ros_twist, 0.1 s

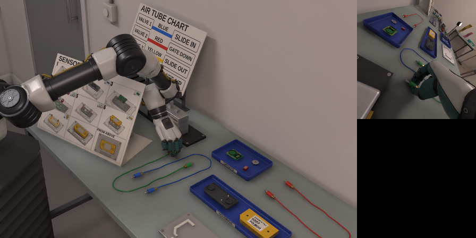R 395 -516 875, 2 -1 -100, -56 -83 0, 10, tips 15 33 125, 24 58 126, 7 56 126, -10 40 66, -21 39 59. Base. Camera -835 -943 1858, 80 27 -54, 34 -94 4

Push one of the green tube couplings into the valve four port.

twist: {linear: {x: 0.012, y: -0.008, z: 0.051}, angular: {x: 0.01, y: 0.00, z: -0.26}}
gripper: {position: 0.000}
thumb: {thumb_x: 0.010, thumb_y: 0.071, thumb_z: -0.025}
index: {index_x: -0.008, index_y: -0.025, index_z: -0.016}
middle: {middle_x: -0.009, middle_y: -0.024, middle_z: -0.026}
ring: {ring_x: 0.001, ring_y: -0.001, ring_z: -0.022}
little: {little_x: -0.002, little_y: 0.000, little_z: -0.009}
cmd_vel: {linear: {x: 0.000, y: 0.000}, angular: {z: 0.00}}
